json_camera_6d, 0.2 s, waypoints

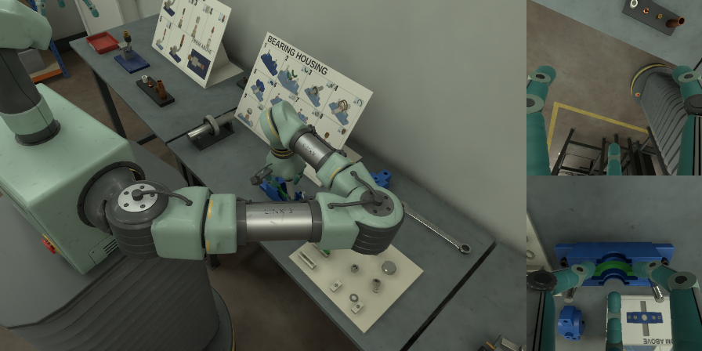R 64 29 936, 11 59 80, -18 -78 60, 45, tips 0 -34 146, 28 17 147, -22 13 145. L -586 -485 1057, 0 67 74, 100 -3 3, 142, tips 0 82 147, 71 -41 147, -71 -41 147. Base. Camera 792, 0 -67 -75
{"right": {"position": [0.064, 0.029, 0.936], "rotation": [-0.978, 0.210, -0.019, -0.179, -0.780, 0.600], "gripper": 0.045, "thumb": [0.000, -0.034, 0.146], "index": [0.028, 0.017, 0.147], "middle": [-0.022, 0.013, 0.145]}, "left": {"position": [-0.586, -0.485, 1.057], "rotation": [-0.037, -0.744, 0.667, 0.999, -0.027, 0.025], "gripper": 0.142, "thumb": [0.000, 0.082, 0.147], "index": [0.071, -0.041, 0.147], "middle": [-0.071, -0.041, 0.147]}, "base": [0.000, 0.000, 0.000]}

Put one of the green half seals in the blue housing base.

{"right": {"position": [0.064, 0.034, 0.941], "rotation": [-0.980, 0.198, -0.034, -0.177, -0.774, 0.608], "gripper": 0.030, "thumb": [0.000, -0.028, 0.145], "index": [0.024, 0.009, 0.145], "middle": [-0.021, 0.012, 0.144]}, "left": {"position": [-0.586, -0.485, 1.057], "rotation": [-0.037, -0.744, 0.667, 0.999, -0.027, 0.026], "gripper": 0.142, "thumb": [0.000, 0.082, 0.147], "index": [0.071, -0.041, 0.147], "middle": [-0.071, -0.041, 0.147]}, "base": [0.000, 0.000, 0.000]}
